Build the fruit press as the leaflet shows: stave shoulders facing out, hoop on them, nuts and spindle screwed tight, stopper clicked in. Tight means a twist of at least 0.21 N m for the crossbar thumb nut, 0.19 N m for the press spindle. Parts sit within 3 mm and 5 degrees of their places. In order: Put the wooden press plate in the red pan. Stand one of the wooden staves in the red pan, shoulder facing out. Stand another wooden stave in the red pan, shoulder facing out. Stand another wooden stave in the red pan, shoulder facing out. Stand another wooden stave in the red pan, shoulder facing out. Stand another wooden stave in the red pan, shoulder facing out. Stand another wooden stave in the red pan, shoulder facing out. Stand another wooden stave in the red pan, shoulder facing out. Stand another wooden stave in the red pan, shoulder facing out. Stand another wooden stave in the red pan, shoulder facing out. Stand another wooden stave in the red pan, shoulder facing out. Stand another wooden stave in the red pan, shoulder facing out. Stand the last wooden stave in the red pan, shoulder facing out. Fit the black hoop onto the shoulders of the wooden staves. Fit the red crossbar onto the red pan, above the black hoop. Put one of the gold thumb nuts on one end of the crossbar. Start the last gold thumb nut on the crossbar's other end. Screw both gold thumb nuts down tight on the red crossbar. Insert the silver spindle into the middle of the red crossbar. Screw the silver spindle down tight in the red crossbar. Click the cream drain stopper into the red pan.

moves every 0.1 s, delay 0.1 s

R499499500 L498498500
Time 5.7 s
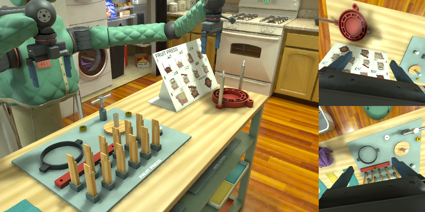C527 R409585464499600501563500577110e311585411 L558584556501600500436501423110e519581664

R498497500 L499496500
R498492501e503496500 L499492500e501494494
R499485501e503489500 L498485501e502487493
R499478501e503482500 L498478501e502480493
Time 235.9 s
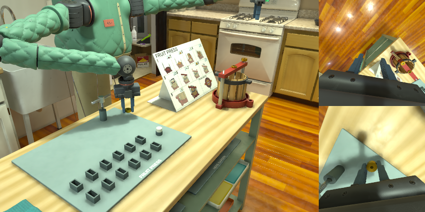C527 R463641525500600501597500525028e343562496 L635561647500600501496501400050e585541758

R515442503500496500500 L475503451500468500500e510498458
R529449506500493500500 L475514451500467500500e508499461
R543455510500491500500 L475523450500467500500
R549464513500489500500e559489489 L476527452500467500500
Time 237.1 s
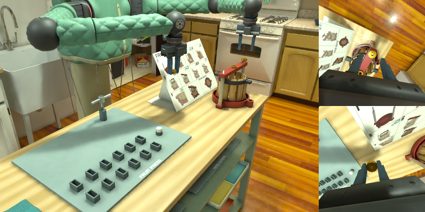C527 R521600538499600501575500566028e404548493 L611597593499600501592501460050e591551720

R557479515499487500500 L499513502
R558477514499487499500
R559479514500486499500
R557485513500486499500
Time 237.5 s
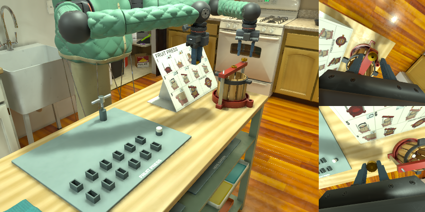C527 R546592544498600501561500579028e428544500 L611601594499600501592501460050e591553720

R560490514500486499500e561498528
R556498513499487499500e559501530
R547513511499489499500e549508527
R533527508500492499500
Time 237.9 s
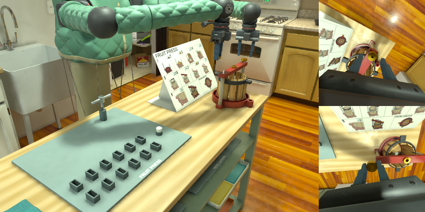C527 R569592549498600500545501589028e450543511 L611601594499600501592501460050e591553720

R516530503500496499500
R503523500
R497512499
hold
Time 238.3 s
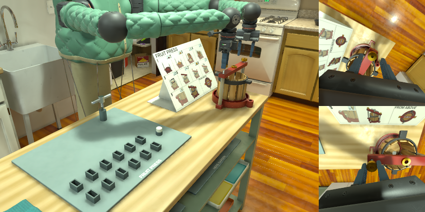C527 R574602550499600500542500591028e453548513 L611601593499600501592501460050e591553720

hold
hold
hold
R500500500 L499501500
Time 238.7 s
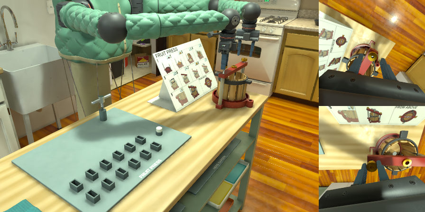C527 R574602551499600500542500591028e454548513 L611601594499600500592501460050e591553720

R500501500 L499503499
R499502500 L499504500
R498503500 L499504500
R498503500 L499504500
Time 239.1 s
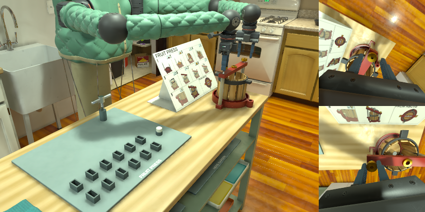C527 R574604550499600500542500591028e454549513 L611603594499600501592501460050e591554720

R499503501 L499504500
R499503500 L499504500500500499500
R499505500 L499505500
R499505500 L499505500
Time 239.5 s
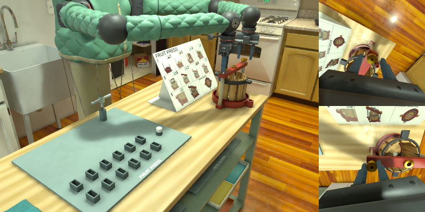C527 R574606551499600500542500591028e454550513 L612606594500600500592500460050e591555720

R499504500 L499505500
R499503500 L499504500
hold
hold
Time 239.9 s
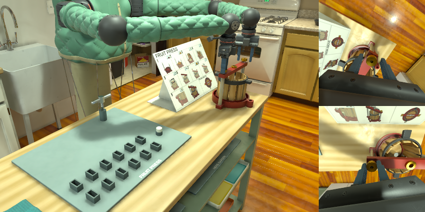C527 R574607551499600500542500591028e454551513 L612608594500600501592500460050e591556720

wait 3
L498498499
hold
L498498499
hold
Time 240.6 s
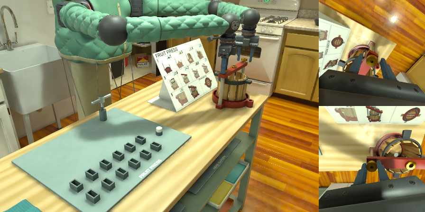C527 R574607551499600500542500591028e454551514 L612608593500600501592500460050e591556720

hold
L498498500500500500460
L498498500500500500460
L499498500500500500460
L499498500500500500471
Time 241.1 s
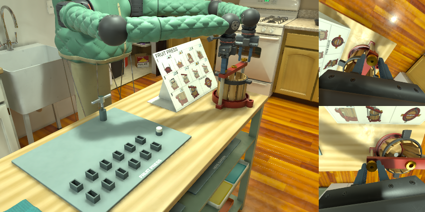C527 R574607551499600500542500591028e454551514 L611608593500600501592500460029e591556720

hold
R500501500500513500500 L499498500500514500500e500499491
R500501500500533500500 L499498500500535500500
R500501500500548499500 L499498500500551500500
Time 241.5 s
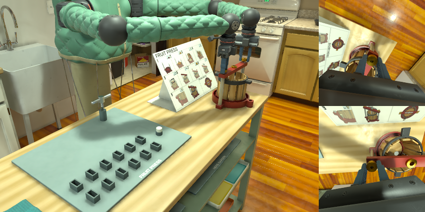C527 R574607551499600501560500580028e454551514 L611608593500600501581500441028e591555720

R500501500500552499500 L499498500500556500500e500501491
R499501500500553500500 L499498500500556500500
R499501500500553500500e506502504 L499498500500555500500
R500501500500554500500 L499498500500556500500
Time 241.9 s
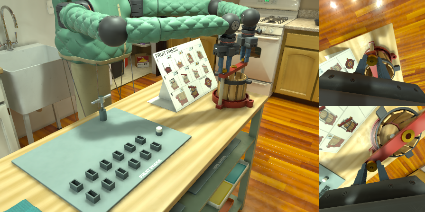C527 R575607552499600501598501519028e454551514 L611608594500600500514500401028e591555720

R500501501499553500500 L499498500500556500500
R500501500499554500500 L499498500500557500500e500501490
R500501500500554500500 L499498499500557500500
R500501500500554499500 L499498499500557500500
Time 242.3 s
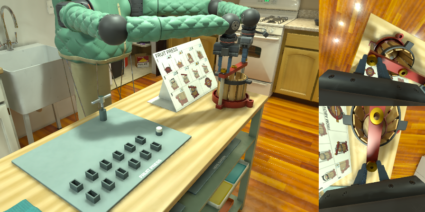C527 R575607552500600501584501446028e454550514 L611608595500600500438500421028e591555720

R500501500500553499500 L499498499500556500500e500501490
R500501500500554499500 L499498499500556500500
R500501501500554499500 L499498499500556500500
R500501501500554500500 L499498499500557500500e500502490
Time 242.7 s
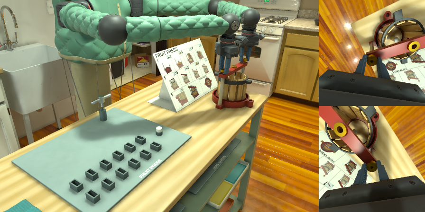C527 R577607552500600501525501403028e454551514 L611608595500600500401500490028e591555720

R500501500499553500500 L499498499500556500500
R500501500499552500500 L499498499500555500500
R500501500500553499500 L499498499500557500500e500501490
R500501500500553499500 L499498499500556500500
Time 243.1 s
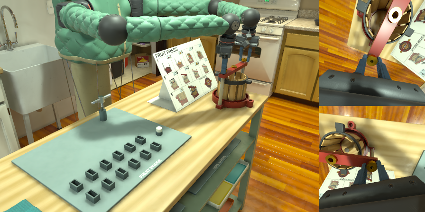C527 R577607551500600500453500412028e454551514 L612608595500600500423500564028e591554720

R500501500499554500500 L499498499500557500500
R500501500500553500500 L499498499500555500500e500501491
R500500500500553499500 L499497500500556500500
R500500500499554499500e506500504 L499498499500556500500
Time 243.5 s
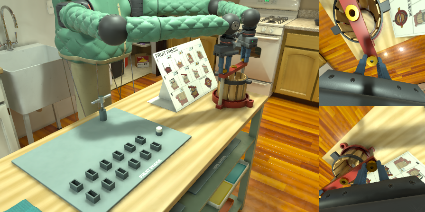C527 R577607550500600499405500469028e454551514 L613608595500600500493500600028e591554720

R500500500499553500500 L499498499500556500500
R500500500500553500500 L499498500500556500500
R500500500500553499500 L499497500500556500500e500502491
R500500500500554500500 L499497500500557500500
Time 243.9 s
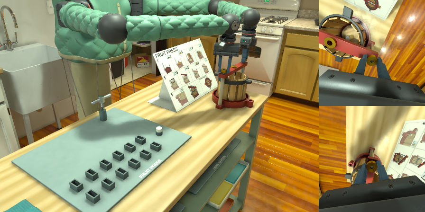C527 R576607549499600499409500542028e454549514 L613608594499600500567500574028e591554720

R500500500500553500500 L499497500500556500500
R500500500500541499500 L499497500500542500500e500501491
R500500500500521499500 L499497500500521500500
hold
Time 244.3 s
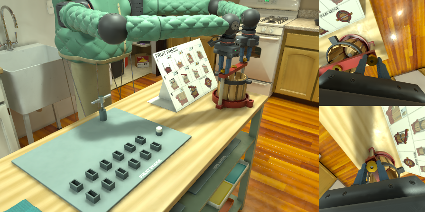C527 R575607549499600500444499583028e454549514 L612608593499600500597500526028e591553720

hold
R498498500500500500500
hold
hold
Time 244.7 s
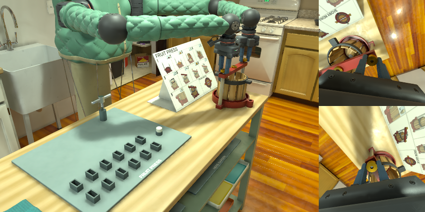C527 R575607549499600500445499583028e454549513 L612608593499600500597500525028e591553720

hold
hold
R498499500500500500515 L499497501500499500514
R498499500500500500510 L499497500500499500510
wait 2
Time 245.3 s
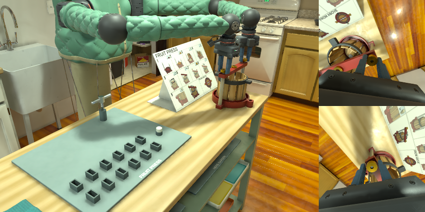C527 R575607549499600500445499583043e454549513 L612608593499600500597500525028e591553720

R499498500
hold
hold
hold
